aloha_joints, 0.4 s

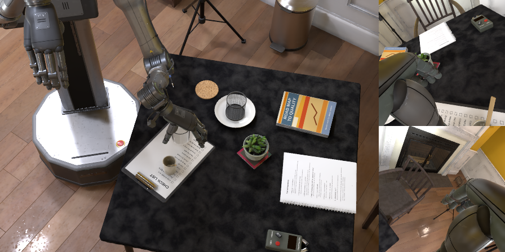R joints 117 0 41 11 -116 32, 703 101 1546, 0 0 -100, 100 0 0, 114, tips 18 -13 147, 25 124 148, 5 125 149, -15 125 145, -33 123 122. L joints 21 17 109 -18 -112 71, 617 425 915, 15 -4 -99, -26 -97 0, 114, tips 18 13 147, 25 -124 148, 5 -124 149, -15 -125 145, -33 -123 122. Torso joints 800. Camera 1628 283 2614, -53 9 -84, 17 99 -1
[0.369, 0.302, 1.906, -0.323, -1.954, 1.235, 1.00, 0.018, 0.013, 0.147, 0.025, -0.124, 0.148, 0.005, -0.124, 0.149, -0.015, -0.125, 0.145, -0.033, -0.123, 0.122, 2.038, 0.008, 0.721, 0.189, -2.023, 0.558, 1.00, 0.018, -0.013, 0.147, 0.025, 0.124, 0.148, 0.005, 0.125, 0.149, -0.015, 0.125, 0.145, -0.033, 0.123, 0.122, 0.800]

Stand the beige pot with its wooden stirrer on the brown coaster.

[0.382, 0.120, 1.821, -0.525, -1.897, 1.287, 1.00, 0.018, 0.013, 0.146, 0.024, -0.124, 0.149, 0.005, -0.125, 0.149, -0.015, -0.125, 0.145, -0.033, -0.123, 0.123, 2.039, 0.007, 0.720, 0.189, -2.022, 0.559, 1.00, 0.018, -0.013, 0.147, 0.025, 0.124, 0.148, 0.005, 0.125, 0.149, -0.015, 0.125, 0.145, -0.033, 0.123, 0.122, 0.800]
